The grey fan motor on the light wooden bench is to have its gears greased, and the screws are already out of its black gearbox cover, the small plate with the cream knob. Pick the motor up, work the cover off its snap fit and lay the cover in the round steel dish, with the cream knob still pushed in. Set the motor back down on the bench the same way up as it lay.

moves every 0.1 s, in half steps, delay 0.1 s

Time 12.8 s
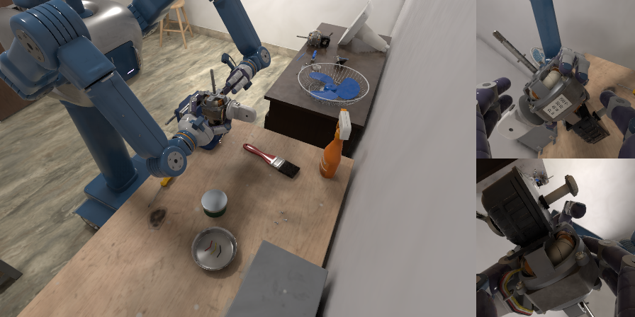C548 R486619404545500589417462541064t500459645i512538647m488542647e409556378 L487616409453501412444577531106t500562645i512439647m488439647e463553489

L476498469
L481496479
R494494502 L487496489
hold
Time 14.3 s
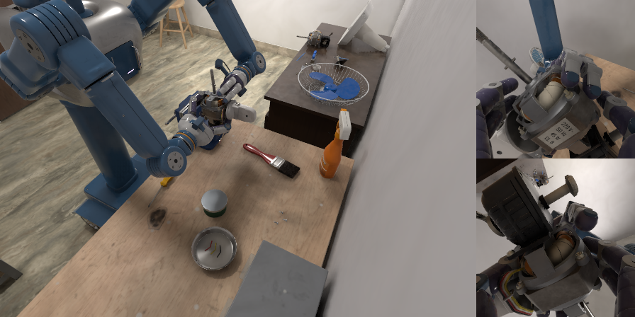C548 R486619404545500589417462541064t500459645i512538647m488542647e409556378 L484616402453501412444577531092t500559645i512450647m488450647e459553481

Li500505500m500505500
Li500505500m500505500
Li500505500m500505500
Li500505500m500505500
Li500505500m500501500
Li500505500m500499500
Li500505500m500499500
Lt500490500i500502500m500503500
Lt500478500i500511499m500512499
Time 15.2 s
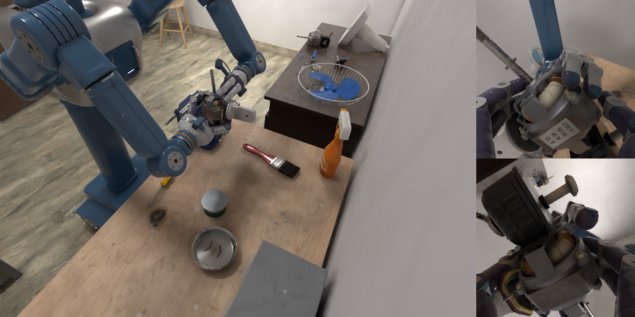C548 R486620404545500589417462541064t500459645i512538647m488542647e409556378 L484616402453501412444577531085t500560645i512459647m488455647e459553481

Lt500466497i500520496m500522497
Lt500462493i500528494m500529495
Lm500530494
L494498504500500498500t500464491i500531492m500534492
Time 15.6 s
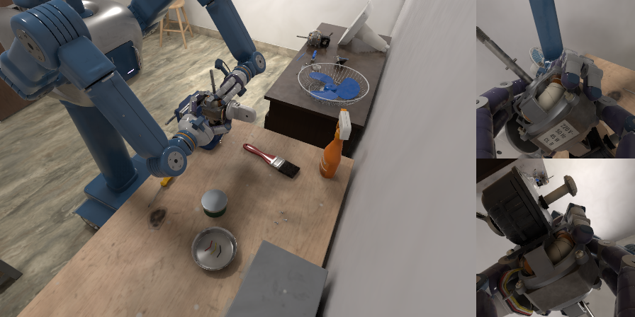C548 R486620404545500589417462541064t500459645i512538647m488542647e409556378 L484616402453501412443576531069t500545645i512462646m488457647e459553481

hold
Lt500465492
Lm500535492
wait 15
R494496500t500519497i500484497m500483497
Rt500499500i500499500m500500501
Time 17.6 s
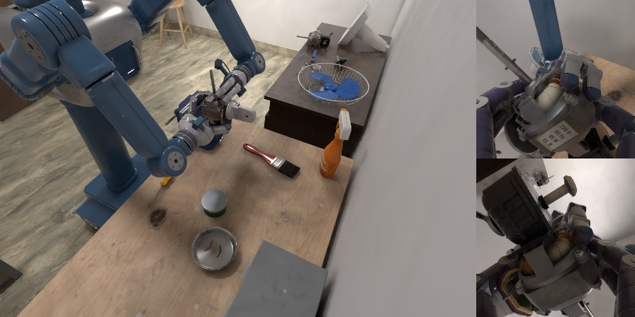C548 R486620404545500589417462542064t500459645i512537647m488542647e409556378 L484616402454501411443577531067t500544645i512462646m488457646e459553481

Rt500498500i500502500m500502500
Rt500497500i500504500m500504500
Rt500492500i500513499m500510499
Rt500479499i500524499m500520499
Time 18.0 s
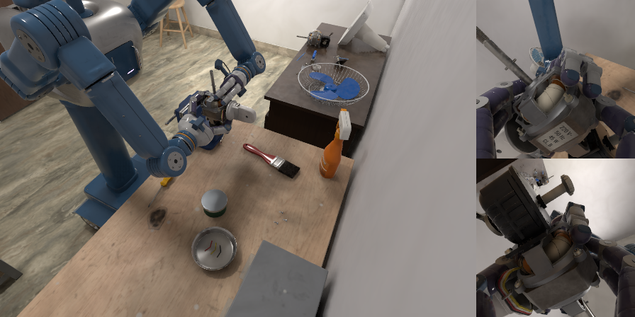C548 R486620404545500589417462541070t500455645i512540647m488544647e409556378 L484616402453501411444577531067t500545645i512463646m488458647e459553481

Rt500478499i500519499m500515499
Rt500477498i500511500m500509500
Rt500486498
Rt500495499 Lt500463492i500528493m500532492
